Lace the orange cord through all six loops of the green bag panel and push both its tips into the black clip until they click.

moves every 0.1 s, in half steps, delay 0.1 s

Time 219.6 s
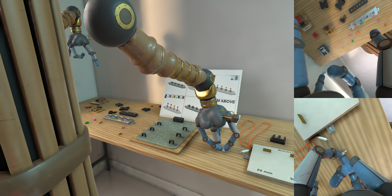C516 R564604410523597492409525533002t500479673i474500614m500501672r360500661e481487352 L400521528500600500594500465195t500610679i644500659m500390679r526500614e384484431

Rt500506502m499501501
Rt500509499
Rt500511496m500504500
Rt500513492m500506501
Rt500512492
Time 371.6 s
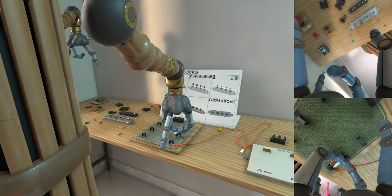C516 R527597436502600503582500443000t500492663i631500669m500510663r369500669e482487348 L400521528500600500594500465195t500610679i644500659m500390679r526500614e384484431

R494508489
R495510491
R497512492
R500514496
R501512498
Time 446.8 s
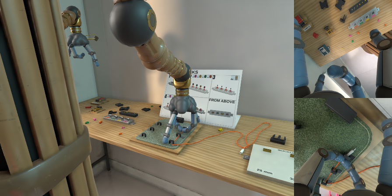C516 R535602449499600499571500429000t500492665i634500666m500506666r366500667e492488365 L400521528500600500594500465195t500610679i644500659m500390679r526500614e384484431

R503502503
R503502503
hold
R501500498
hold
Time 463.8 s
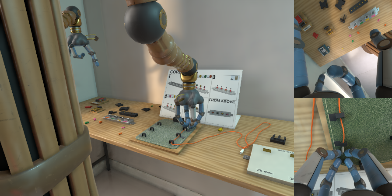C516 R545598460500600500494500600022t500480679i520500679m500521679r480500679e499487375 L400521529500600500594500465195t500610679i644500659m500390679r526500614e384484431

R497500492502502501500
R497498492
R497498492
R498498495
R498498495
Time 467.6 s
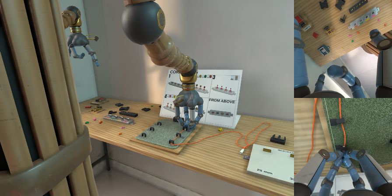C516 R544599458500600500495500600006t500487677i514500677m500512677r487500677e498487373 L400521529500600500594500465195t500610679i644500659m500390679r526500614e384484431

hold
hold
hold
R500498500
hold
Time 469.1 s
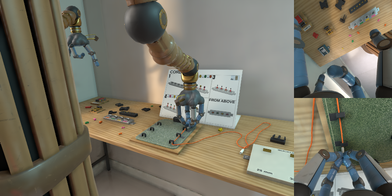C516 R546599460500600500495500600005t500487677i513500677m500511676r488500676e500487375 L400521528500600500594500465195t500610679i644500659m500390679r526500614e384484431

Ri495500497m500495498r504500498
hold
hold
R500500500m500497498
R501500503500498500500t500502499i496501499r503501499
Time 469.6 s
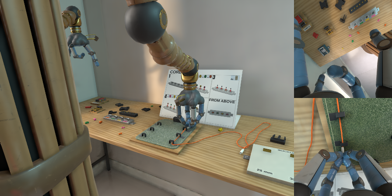C516 R546599460500600500495500600004t500487677i513499677m500511677r488499676e500487375 L400521528500600500594500465195t500610679i644500659m500390679r526500614e384484431

R503500503500496500500i497501499m500498499r502501499
R504500506500494500500m500498499
R504500506500494500500t500501499m500499499r501500499
R504500506500494500500t500501500i499500499m500499500r501500500
R502500505500494500500r501500500
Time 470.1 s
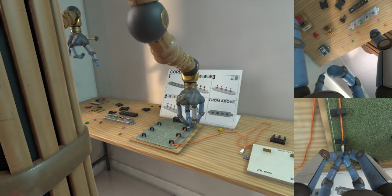C516 R547599462500600500490500600005t500487677i512500677m500512677r488500677e501486377 L400521529500600500594500465195t500610679i644500659m500390679r526500614e384484431

R502498505r501500500
R502498505501498498500t500497501i503501502m500503501r497500501
R502498505501496498500
R500498496500500500500m500503501r498500501
hold
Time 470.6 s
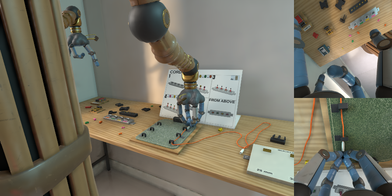C516 R547599464500600500487500599010t500485679i515500679m500514678r485500678e502486379 L400521528500600500594500465195t500610679i644500659m500390679r526500614e384484431

hold
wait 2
Rt500496500i505499500m500504500r496500500
R498498499i506499500
hold
Ri502500500
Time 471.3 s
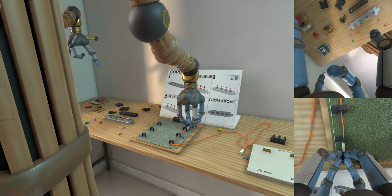C516 R547599463500600500488500599016t500482678i518500678m500517678r482500678e502486379 L400521529500600500594500465195t500610679i644500659m500390679r526500614e384484431

R499498497
R498498495i499500500
R495498491
R490498487
R487498484
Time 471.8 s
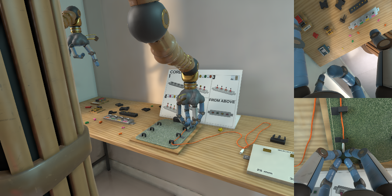C516 R547598462500600500488500599019t500481679i520500679m500519679r481500679e501486378 L400521529500600500594500465195t500610679i644500659m500390679r526500614e384484431

R488498482
R488498482
R488500482
R489500485
hold
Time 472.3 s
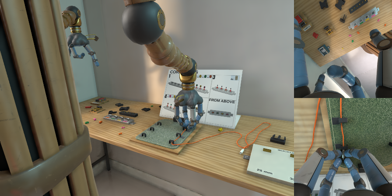C516 R543598458500600500488500599019t500481679i519500679m500519679r481500679e498487373 L400521528500600500594500465195t500610679i644500659m500390679r526500614e384484431

R496502494i501499501
hold
Ri503497502
Ri504497502
hold
Rt500503500i499498501m500497500r503500500
Rt500501500i499498500m500497499r502500499
Rt500504498i494498497m500493497r507500497
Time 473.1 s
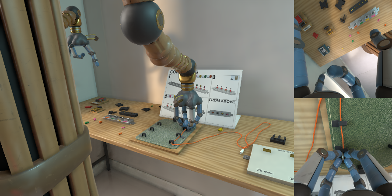C516 R542598457500600500488500599016t500482679i516502678m500518679r482500679e497487372 L400521529500600500594500465195t500610679i644500659m500390679r526500614e384484431

Rt500507496i489498494m500489494r511500494
Rm500490495r510500495
hold
Rt500502499i497499498m500496498r504501498
Rt500501500i497499499m500497499r503501499
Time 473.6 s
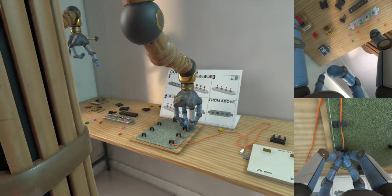C516 R542599457500600500488500599006t500487676i511501676m500512676r487499676e497487372 L400521528500600500594500465195t500610679i644500659m500390679r526500614e384484431

hold
hold
Rm500497498
hold
hold
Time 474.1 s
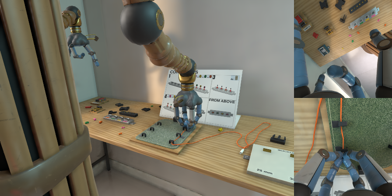C516 R542599457500600500488500599007t500487677i511501676m500513677r487499676e497487372 L400521529500600500594500465195t500610679i644500659m500390679r526500614e384484431

hold
R501498498
R502498501
R503498503
R503498503
R503500503
R503500503
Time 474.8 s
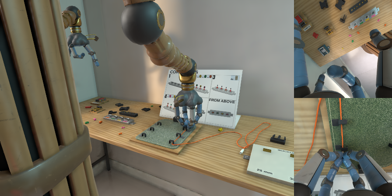C516 R543599458500600500488500599007t500487677i512501676m500513676r487499676e498487372 L400521529500600500594500465195t500610679i644500659m500390679r526500614e384484431

R503498503
R505498504
R505498504
R503498503
R503498503
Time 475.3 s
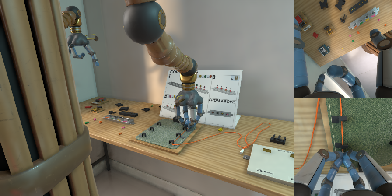C516 R544599459500600500488500599007t500487677i512500676m500513676r487499676e499487374 L400521529500600500594500465195t500610679i644500659m500390679r526500614e384484431

hold
hold
R501500498
hold
hold
R500498500
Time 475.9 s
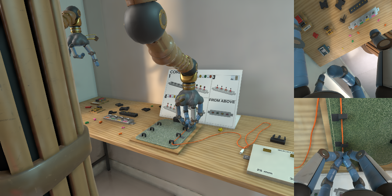C516 R545599460500600500488500599007t500487677i512500676m500513676r488499676e499487375 L400521528500600500594500465195t500610679i644500659m500390679r526500614e384484431

R502498501
R504496501500498500500
R503496503
R504496506500498500500
R504498506500496500500
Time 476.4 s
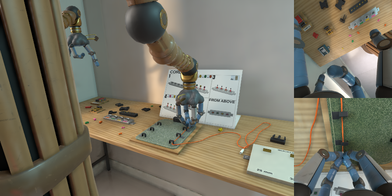C516 R545598461500600500487500599007t500487677i512500676m500513676r488499676e500487376 L400521528500600500594500465195t500610679i644500659m500390679r526500614e384484431

R502496505
R502496505
R504496506
R504496506500498500500
R502498505
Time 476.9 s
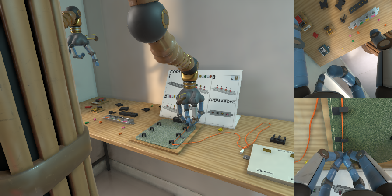C516 R547598463500600500485500599007t500487677i512500676m500513676r488499676e501486378 L400521528500600500594500465195t500610679i644500659m500390679r526500614e384484431

R503498503500498500500
R503496503
R502496505502498501500
R500498504
R501498503
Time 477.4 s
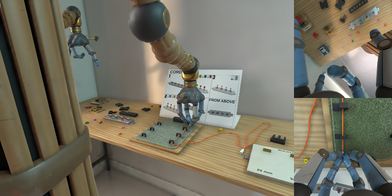C516 R547597465500600500483500599007t500487677i512500676m500513676r488499676e502486379 L400521529500600500594500465195t500610679i644500659m500390679r526500614e384484431

hold
hold
R501498498
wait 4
R500498500
hold
hold
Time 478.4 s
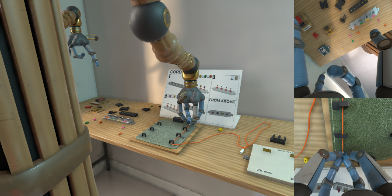C516 R548597465500600500483500599007t500487677i512500676m500513676r488499676e502486380 L400521528500600500594500465195t500610679i644500659m500390679r526500614e384484431

R499498497
hold
R501498498
R502498501
R502498505
R503500508
R504500506
R504498506
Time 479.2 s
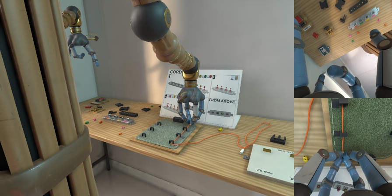C516 R548597466500600500483500599007t500487677i512500676m500513676r488499676e503485381 L400521528500600500594500465195t500610679i644500659m500390679r526500614e384484431

R504498506
R504498506
R503498508
R505498509
R506498507
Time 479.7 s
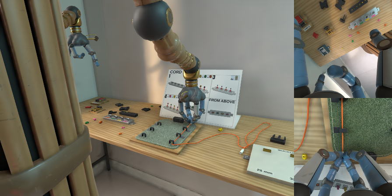C516 R550597469500600500483500599007t500487677i512500676m500513676r488499676e505485384 L400521528500600500594500465195t500610679i644500659m500390679r526500614e384484431

R504498506
R502500505
R503498503
hold
R500498500
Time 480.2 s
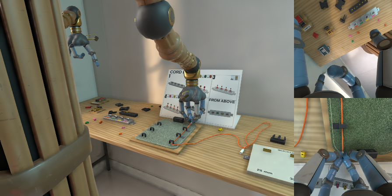C516 R551597471500600500483500599007t500487677i512500676m500513676r488499676e506484386 L400521529500600500594500465195t500610679i644500659m500390679r526500614e384484431

hold
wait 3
R499500497
R498500495
R496500494
R496500494
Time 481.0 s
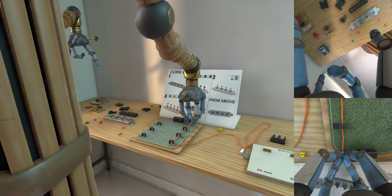C516 R551598471500600500483500599007t500487677i512500676m500513676r488499676e506484386 L400521529500600500594500465195t500610679i644500659m500390679r526500614e384484431

R496500494
R496500494
R496502494
R496502494
R496500494
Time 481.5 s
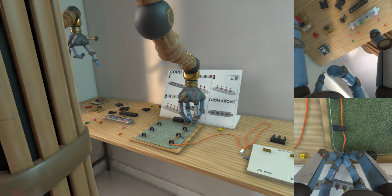C516 R550598470500600500483500599007t500487677i512500676m500513676r488499676e505484385 L400521528500600500594500465195t500610679i644500659m500390679r526500614e384484431

R498500495
R498500495
R497500497
hold
hold
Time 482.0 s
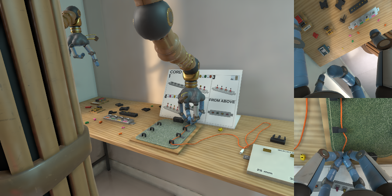C516 R549598469500600500483500599007t500487677i512500676m500513676r488499676e505485384 L400521528500600500594500465195t500610679i644500659m500390679r526500614e384484431

hold
Rt500501500i498500499m500498499r501500499
Rt500499500i499500500m500499500r501500500
Ri501500500m500501500r499500500
Rt500498500i502500500m500502500r498500500
Ri503500500m500502500r498500500
Rt500497501i505500501m500504501r496501501
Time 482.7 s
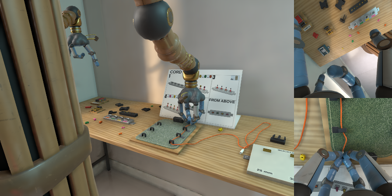C516 R549598469500600500483500599009t500485677i513500677m500514677r487499676e505485384 L400521528500600500594500465195t500610679i644500659m500390679r526500614e384484431

Rm500504502r496501502
Rt500497502i504500502
Rt500498501m500502501r498500501
hold
hold
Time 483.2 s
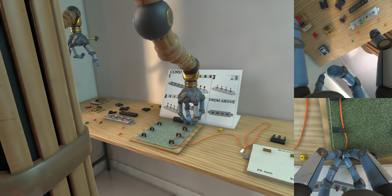C516 R549598469500600500483500599017t500481679i518500678m500518678r482500678e505485384 L400521528500600500594500465195t500610679i644500659m500390679r526500614e384484431

hold
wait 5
R499498497
R498498495
R494500493
R494500493r499500500
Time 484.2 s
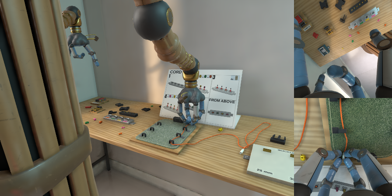C516 R549599469500600500483500599018t500481678i519500679m500519679r482500678e505485384 L400521529500600500594500465195t500610679i644500659m500390679r526500614e384484431

R495498496m500501500
R495498496
hold
hold
hold
R500500500
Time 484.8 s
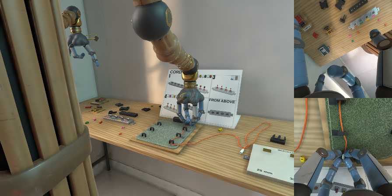C516 R548599468500600500483500599019t500481678i519500679m500519679r481500678e504485383 L400521529500600500594500465195t500610679i644500659m500390679r526500614e384484431

R502500501
Ri501500500
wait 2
Rt500504500i496500500m500496500r504500500
hold
Rt500501500i498500500m500498500r502500500
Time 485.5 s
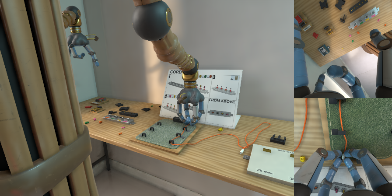C516 R548599468500600500483500599018t500482678i519500679m500519679r481500678e504485383 L400521529500600500594500465195t500610679i644500659m500390679r526500614e384484431

Rt500503499i495500498m500495498r504500498
Rt500506497i491500495m500491495r509500495
Rt500508496i489500494m500489494r511500494
Rt500502499i496500498m500496498r504500498
Rt500502499i496500498m500496498r504500498
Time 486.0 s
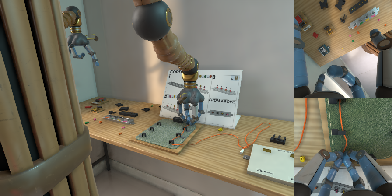C516 R548599468500600500483500599005t500488677i512500676m500512677r487500676e504485383 L400521529500600500594500465195t500610679i644500659m500390679r526500614e384484431

Ri495500497m500495497r505501497
Rt500503498m500494497r506501497
Rt500504498i494500497r507501497
Ri493500496m500492496r508500496
Rt500504498
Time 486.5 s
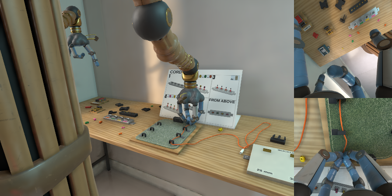C516 R548599468500600500483500599005t500488677i511500676m500512677r488500677e504485383 L400521528500600500594500465195t500610679i644500659m500390679r526500614e384484431

hold
R498496499r507501496
R500494500
R501494498
R501492498
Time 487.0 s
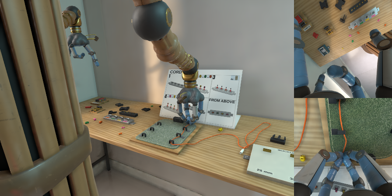C516 R548598468500600500483500599005t500488677i511500676m500512677r488500677e504485383 L400521528500600500594500465195t500610679i644500659m500390679r526500614e384484431

R499492497
R499494497
hold
hold
R499498497500504500500
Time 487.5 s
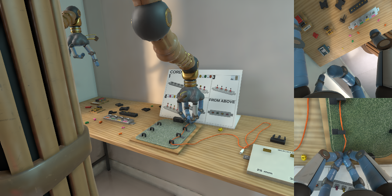C516 R548597468500600500483500599005t500488677i511500676m500512677r488500677e504485383 L400521528500600500594500465195t500610679i644500659m500390679r526500614e384484431

R499498497500510500500
R498498495500518500500
R498496495500522500500
R498496495500522500500
R498498495500524500500
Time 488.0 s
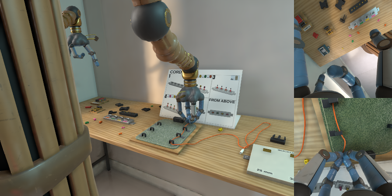C516 R548597468500600500497500600004t500488677i511500676m500512677r488500677e503485382 L400521529500600500594500465195t500610679i644500659m500390679r526500614e384484431

R496498494500524500500
R496498494500524500500
R498498495500524500500
R498496495500524500500
R498496495500524500500
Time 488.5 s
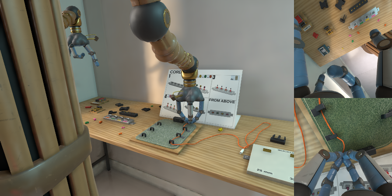C516 R547596467500600500521500598004t500488677i511500676m500512677r488500677e502486381 L400521528500600500594500465195t500610679i644500659m500390679r526500614e384484431

R498498495500522500500
R499498497500518500500
R499498497500514500500
hold
R499498497
